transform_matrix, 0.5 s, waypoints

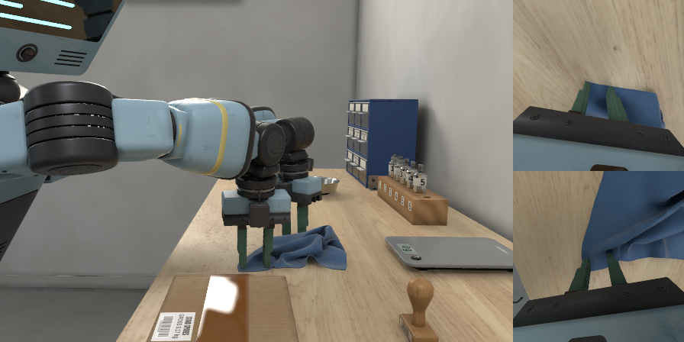R 598 -65 15, -2 11 -99, 98 18 0, 30. L 678 116 14, 4 4 -100, 77 -64 0, 30. Camera 617 -848 286, -2 99 -15, 100 2 1
right matrix: -0.175 0.984 -0.015 0.598 0.978 0.176 0.109 -0.065 0.110 0.004 -0.994 0.015; gripper: 0.030
left matrix: 0.636 0.770 0.041 0.678 0.769 -0.637 0.043 0.116 0.059 0.004 -0.998 0.014; gripper: 0.030

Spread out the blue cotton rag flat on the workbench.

right matrix: -0.176 0.984 -0.009 0.598 0.978 0.176 0.111 -0.065 0.111 0.010 -0.994 0.011
left matrix: 0.636 0.771 0.033 0.678 0.769 -0.637 0.046 0.116 0.056 -0.004 -0.998 0.009
